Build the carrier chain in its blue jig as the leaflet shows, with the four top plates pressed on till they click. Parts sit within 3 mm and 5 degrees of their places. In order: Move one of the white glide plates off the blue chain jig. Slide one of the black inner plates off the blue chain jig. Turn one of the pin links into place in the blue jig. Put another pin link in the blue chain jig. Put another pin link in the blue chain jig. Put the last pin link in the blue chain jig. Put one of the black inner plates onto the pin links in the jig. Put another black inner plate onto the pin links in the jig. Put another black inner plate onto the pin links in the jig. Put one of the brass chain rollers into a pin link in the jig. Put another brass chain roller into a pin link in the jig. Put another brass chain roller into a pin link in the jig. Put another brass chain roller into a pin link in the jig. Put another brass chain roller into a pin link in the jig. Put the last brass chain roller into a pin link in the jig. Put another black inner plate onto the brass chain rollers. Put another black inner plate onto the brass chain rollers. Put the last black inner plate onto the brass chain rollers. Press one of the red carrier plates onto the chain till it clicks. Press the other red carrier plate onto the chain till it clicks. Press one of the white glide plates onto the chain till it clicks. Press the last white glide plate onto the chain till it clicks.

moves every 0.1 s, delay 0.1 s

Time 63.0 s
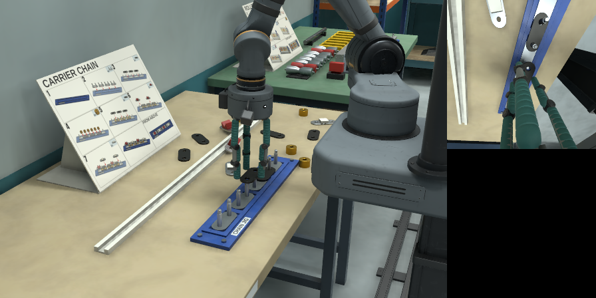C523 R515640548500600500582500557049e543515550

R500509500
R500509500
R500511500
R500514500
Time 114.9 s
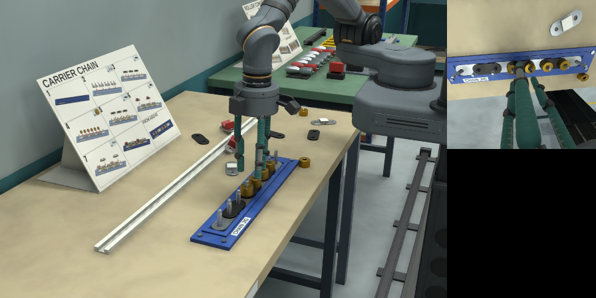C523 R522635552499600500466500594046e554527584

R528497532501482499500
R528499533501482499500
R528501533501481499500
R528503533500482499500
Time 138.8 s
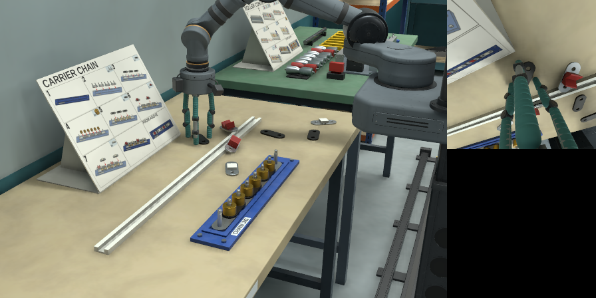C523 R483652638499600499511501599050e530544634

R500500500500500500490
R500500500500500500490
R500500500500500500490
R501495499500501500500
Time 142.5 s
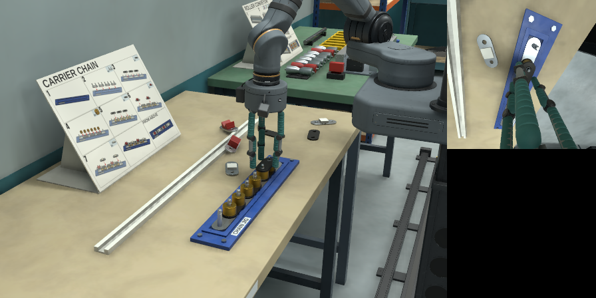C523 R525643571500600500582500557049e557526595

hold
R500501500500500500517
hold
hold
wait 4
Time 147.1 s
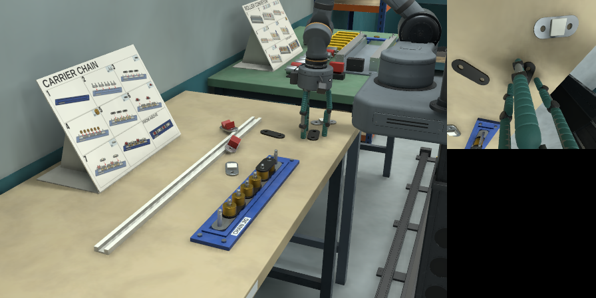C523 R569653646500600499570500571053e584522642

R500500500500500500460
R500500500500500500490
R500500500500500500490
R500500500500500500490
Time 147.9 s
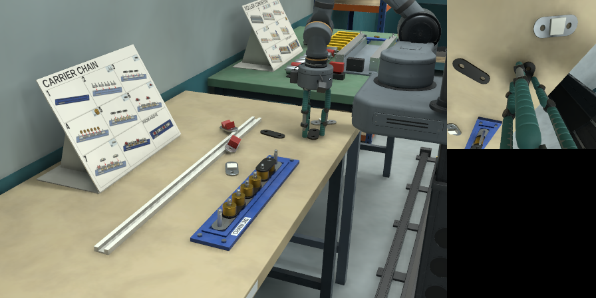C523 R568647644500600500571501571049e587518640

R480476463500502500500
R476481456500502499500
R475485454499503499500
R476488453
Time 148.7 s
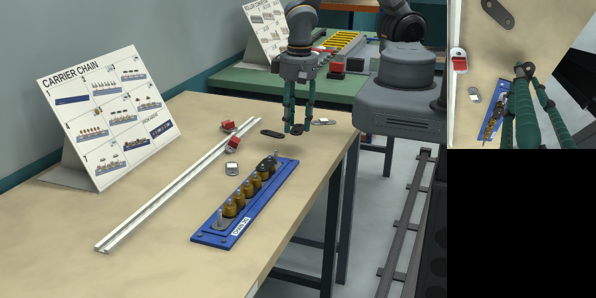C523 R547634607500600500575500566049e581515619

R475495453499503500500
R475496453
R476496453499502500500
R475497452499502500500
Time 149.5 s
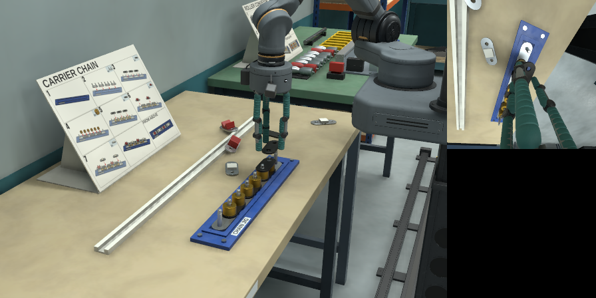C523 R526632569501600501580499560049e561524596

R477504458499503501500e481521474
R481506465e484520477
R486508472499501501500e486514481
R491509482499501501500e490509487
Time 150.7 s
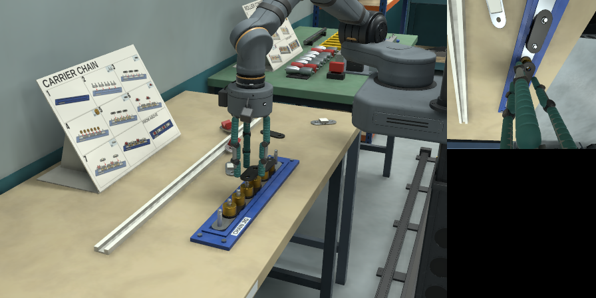C523 R514639549500600500583500556049e551536584

R500509501
R500508500
R500507500
hold
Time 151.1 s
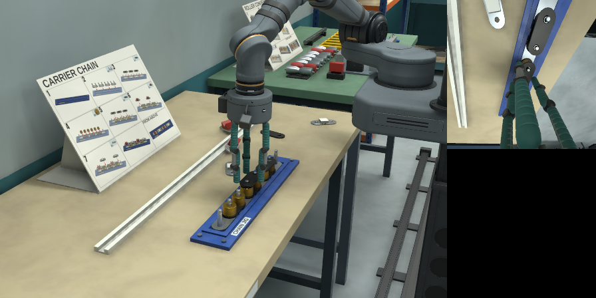C523 R514642549500600500583500556049e550538583

hold
R500501500500500500517
hold
hold
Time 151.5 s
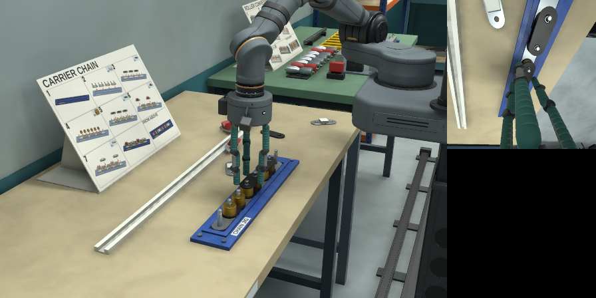C523 R514643549500600500583500556050e550538583

hold
R500500500
hold
R500498501
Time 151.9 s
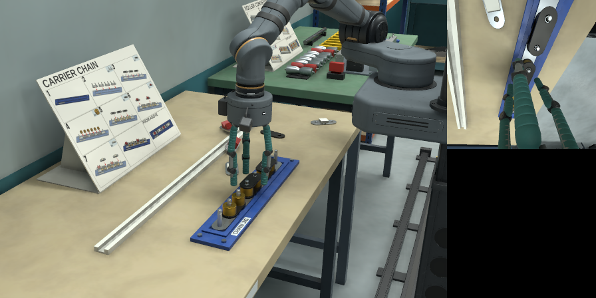C523 R514643549500600500583500556066e550538583

R502489507500499500500
R504481515500498500500
R508481531500497500500
R511487546500496500500
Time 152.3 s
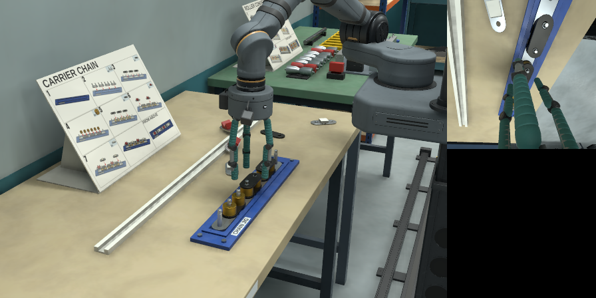C523 R516637556500600500581500558066e554532589

R512492553500496500500
R513495554501497499500
R513497553501497499500
R513499553501496499500
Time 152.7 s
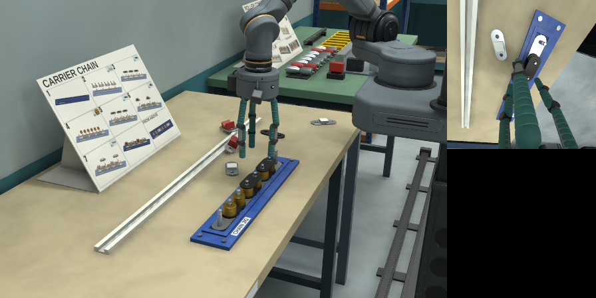C523 R521634576500600500578501562066e561524603

R513500554501496499500
R513501554501497499500
R512503553501497500500
R513504553501496500500
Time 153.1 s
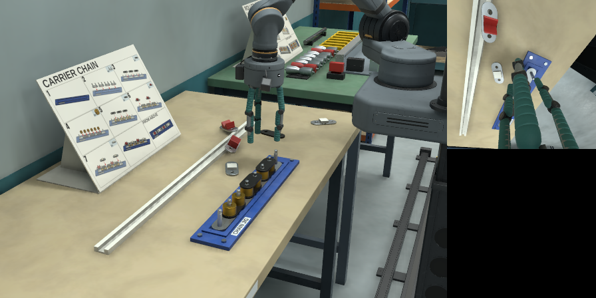C523 R528635599500600500575500567066e568520616

R513504554500496499500e514498529
R513505554500497499500
R513507554501497500500
R512509553501497500500
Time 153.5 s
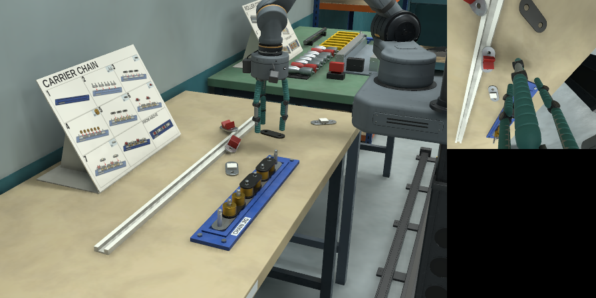C523 R534637622500600499571501571066e573519628

R512511551501496500500
R512513548501496500500
R510515539501497500500
R507515529501498500500
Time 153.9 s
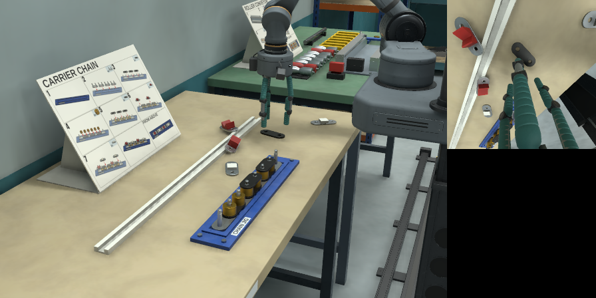C523 R539642643500600499567501575066e574522639

R504514518501498500500
R501511509
R501506503
hold
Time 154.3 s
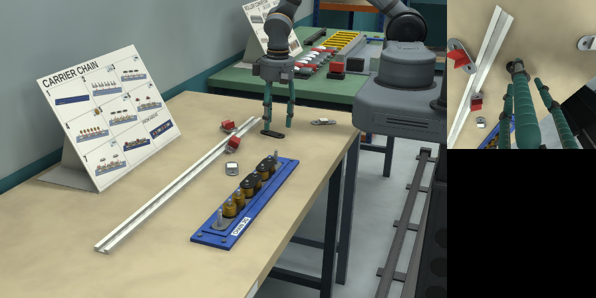C523 R541647650500600500565500576066e572525643

hold
hold
R499506500
R499512500500499499500
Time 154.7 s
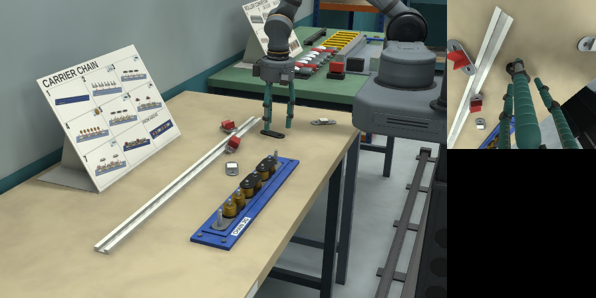C523 R541647650500600500565500576066e572525643

R499513500
R499510500
R501506499
hold
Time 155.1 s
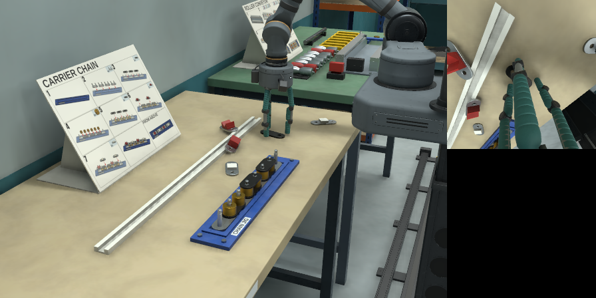C523 R541652650501600500564499577066e569528643

R500500500
hold
hold
hold
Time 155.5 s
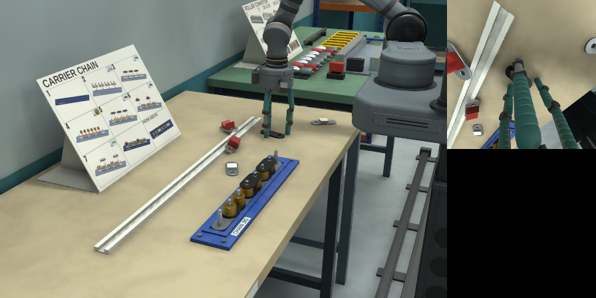C523 R541653650501600500564500577066e569528643

R500500500500500500460
R500500500500500500460
R500500500500500500460
R500500500500500500460
R500500500500500500460
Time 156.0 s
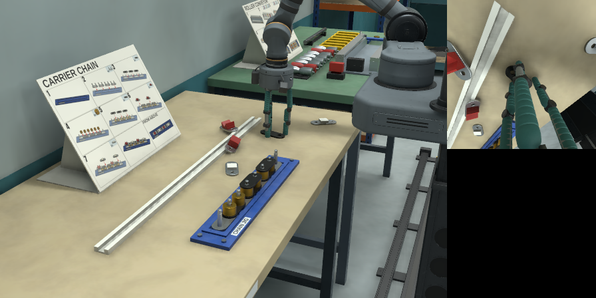C523 R541653650501600500564500577050e569528643

R500500500500500500490
R500500500500500500490
R500500500500500500490
R500495499500499500500
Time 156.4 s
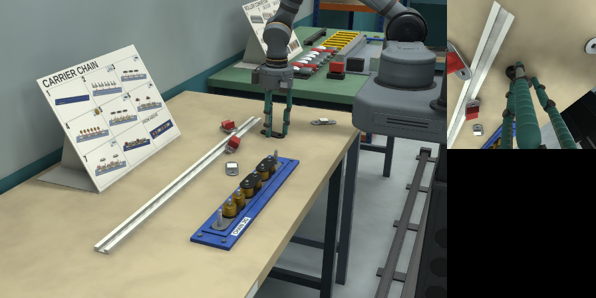C523 R541652650501600500564500577049e569528643

R499485497500496500500
R497479488500491500500
R494478476500486500500
R490480465500482500500
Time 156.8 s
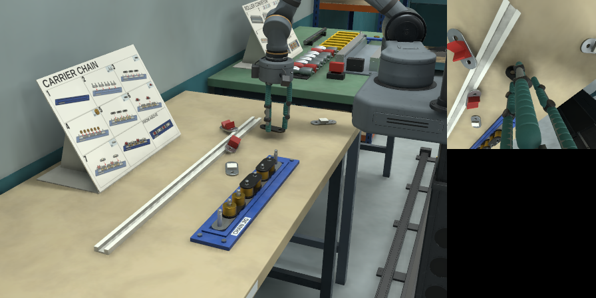C523 R539644643500600500551500586049e572523639

R488484459500481500500e500492476
R488487456500482499500e497496475
R488488455500482500500
R486490454499481500500
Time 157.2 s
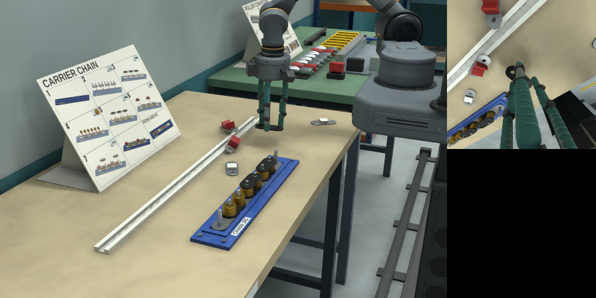C523 R533638624500600501525499597049e571520628

R486492452499482500500
R486492451499482500500
R487492451499482500500
R487494451500482500500
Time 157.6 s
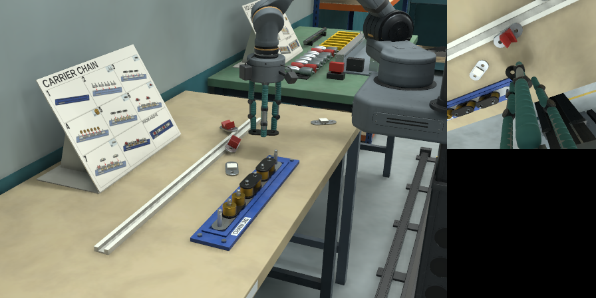C523 R527635603500600500498500600049e566519618

R486495451500482500500
R486495451499481500500
R486496451499481500500
R486496451499482501500
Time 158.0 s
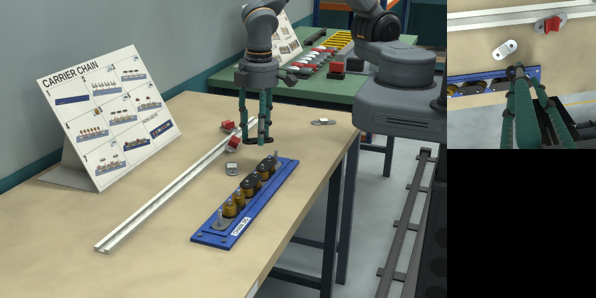C523 R521633585501600500473500596049e559521606

R486497450499482501500e487512472
R487498451500482501500
R487498451500482501500
R486499452499482500500
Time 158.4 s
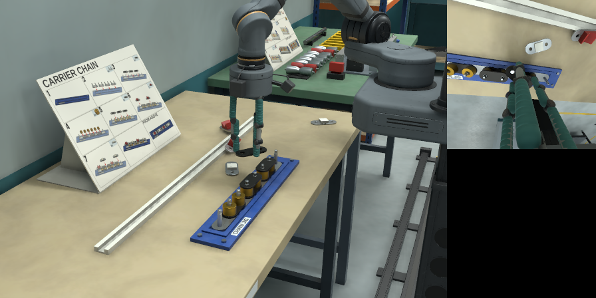C523 R514632561500600501445500584049e553526593

R486500452499481500500
R487501453500481501500
R487502454500482501500
R488504456499483501500
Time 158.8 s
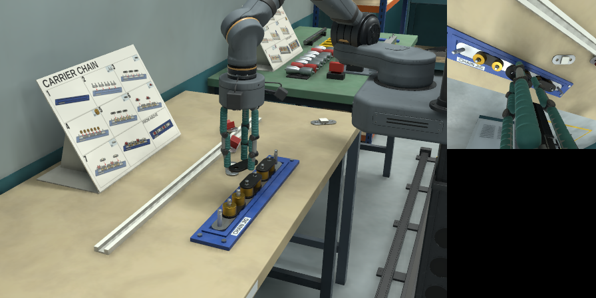C523 R508633540501600501424500565049e545532578

R488505460499483501500
R491506467499485501500
R493508475499487501500
R496508485499490501500
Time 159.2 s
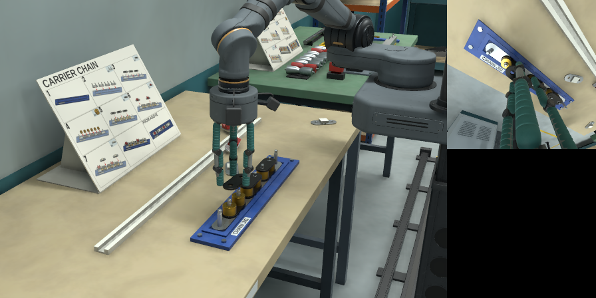C523 R504635528500600500413500549049e540537567

R498506493500494501500
R499504498500497500500
hold
R500500499
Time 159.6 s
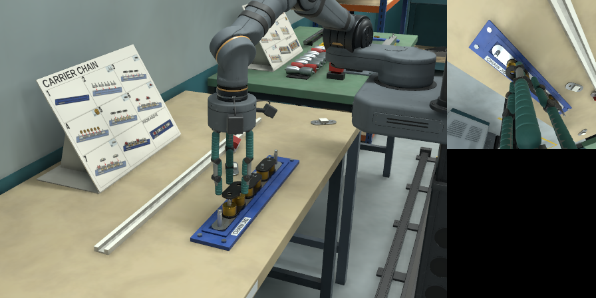C523 R503637526500600500410500543049e539539565

hold
hold
R500503500
R500507500500499500500
R500509500
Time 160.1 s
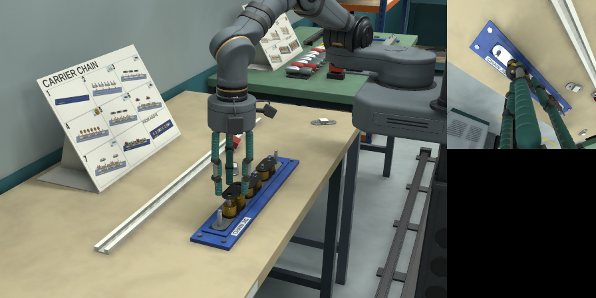C523 R503639526500600500410500543049e539540565

R500508500
R500507500
R500506500
R500504500
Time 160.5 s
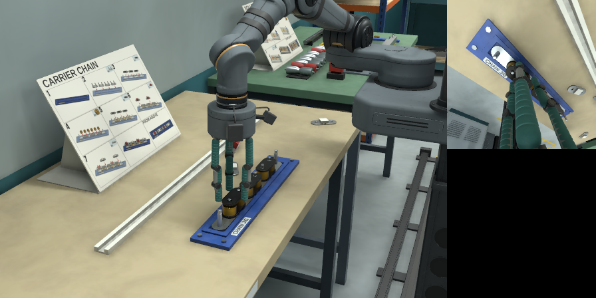C523 R503642526500600500410500543049e538542564

hold
hold
R501500500500500500517
hold
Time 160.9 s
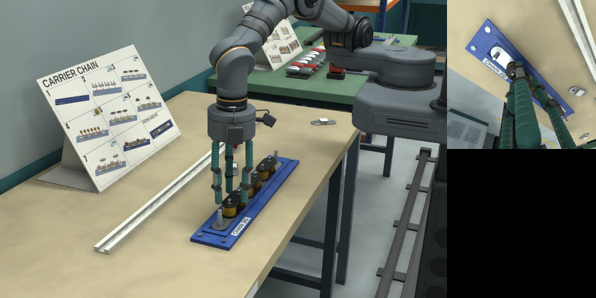C523 R503643526500600500410500543051e538542564

hold
hold
hold
hold
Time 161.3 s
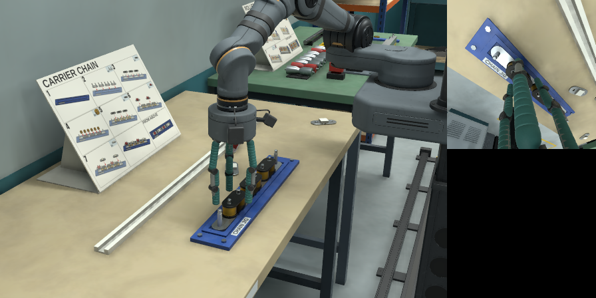C523 R504643526500600500410500543066e538542564

R499499501
R500490508
R500481518499501499500
R500481534499502498500e504485529
R500486548499502498500e505487538
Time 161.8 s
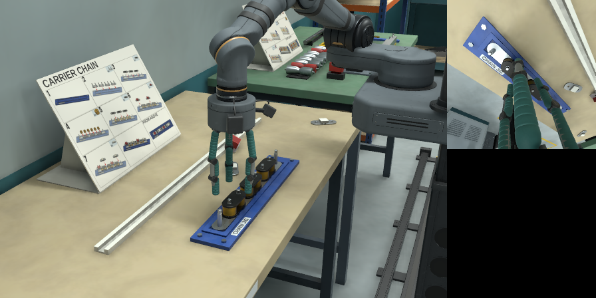C523 R504637534501600499410501544066e540537571

R500491555499502498500e505485540
R500493556500501497500e504484538
R500497556500501497500e504489538
R499497555500502497500
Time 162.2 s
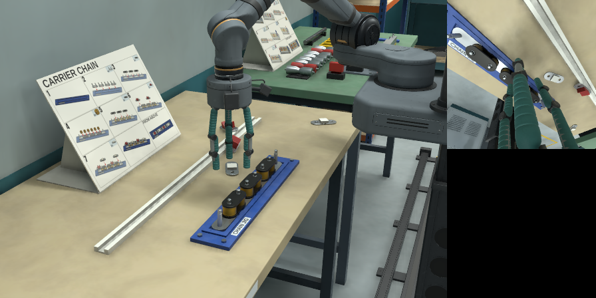C523 R504634558504600498411504546066e543531589

R500497556500502498500
R501499556500502498500
R500500556500501498500
R500500557500501497500
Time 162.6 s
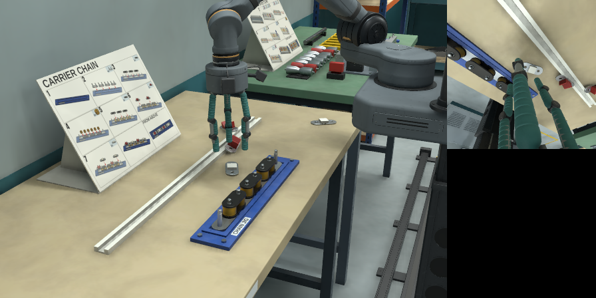C523 R505633582506600496412507548066e545527604

R500500556500502497500
R500501556
R500502556500502498500
R500503556500502498500
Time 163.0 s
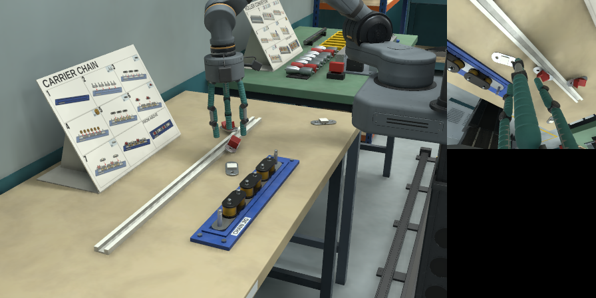C523 R506633609510599495414511550066e545526618

R500504556501502498500
R500505556501501498500
R500505556500501498500e498511532
R500506556500502498500
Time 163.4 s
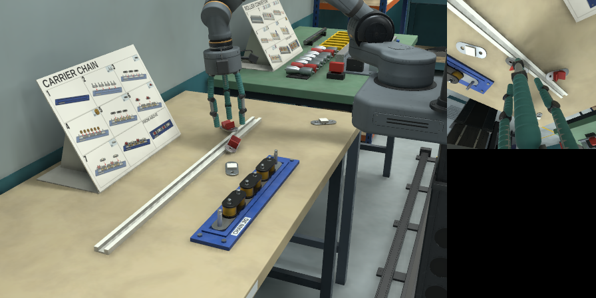C523 R506635633513599494416514552066e545529632

R500508555500502498500
R500510550500501498500
R500512542501501498500
R500512533501501499500
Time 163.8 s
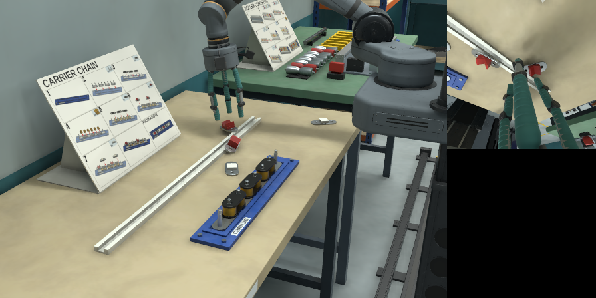C523 R507640653516598493417517553066e542535645

R500511521501501499500
R500510511
R499506504
hold
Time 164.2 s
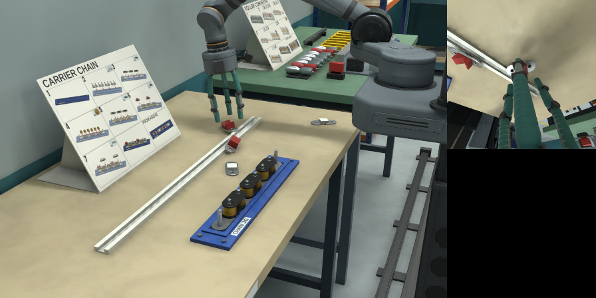C523 R506643658517598493418518554066e541539648

hold
hold
R501509499499500500500
R502517499
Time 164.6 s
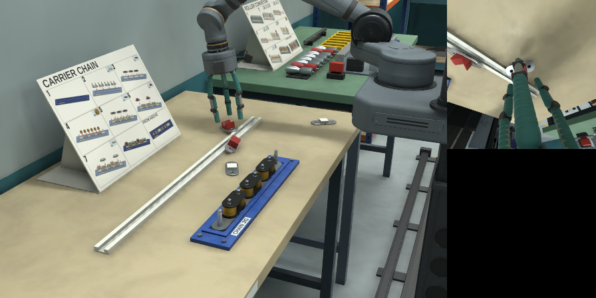C523 R507645658517598493418518554066e540539648

R502518499499500500500
R502514499
R502508499
R501503500500500501500
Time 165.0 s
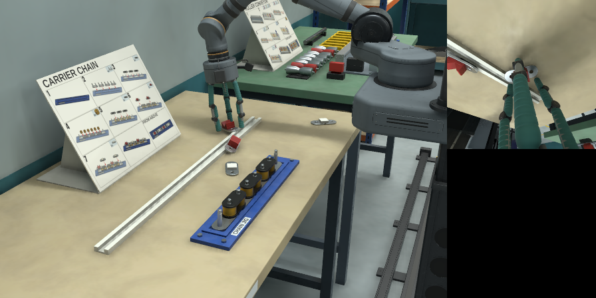C523 R508651657517598492418519554066e539543649

hold
hold
R500500499500500500460
R500500499500500500460
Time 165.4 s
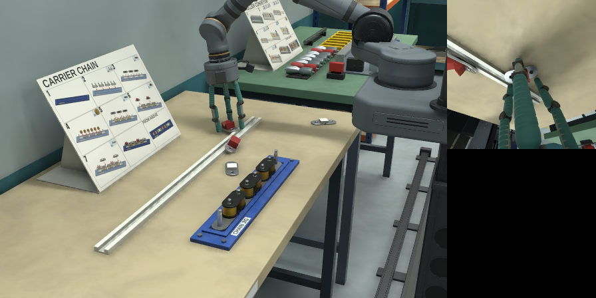C523 R508651657516598492417518554062e540542649

R500500500500500500460
R500500500500500500460
R499500501500500500460
R499500500500500500490
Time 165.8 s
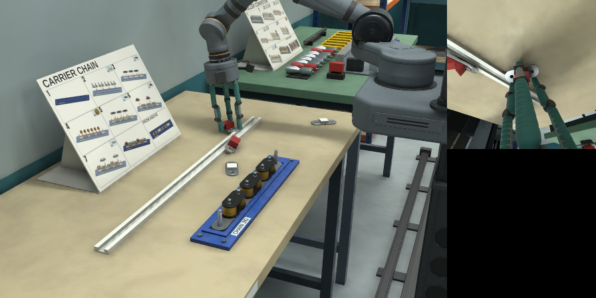C523 R507651657516598492418518554049e539542649

R500500500500500500490
R500500500500500500490
R500498500
R500487497501502501500
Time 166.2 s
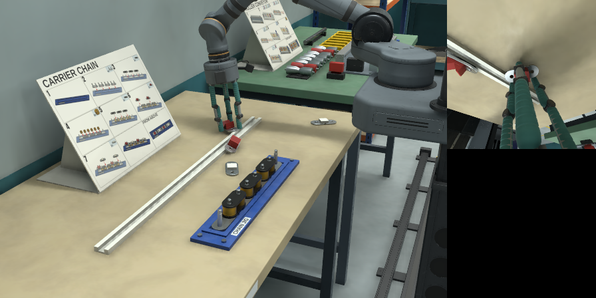C523 R507650657516598492418518554049e539542649

R502476490502505501500
R505472474502509501500
R507474459502513501500
R508480451502514501500e516481473
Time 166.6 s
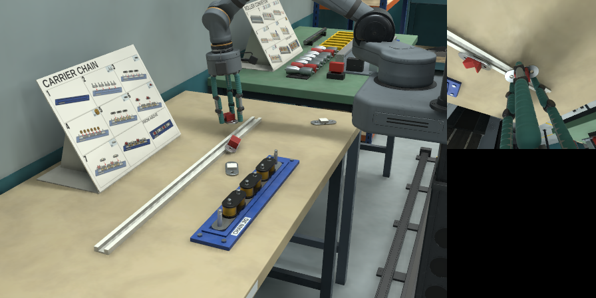C523 R509639644512599494427513567049e545532642

R509484449502513500500
R510488448502512501500
R509490447501512501500
R510491446501513501500
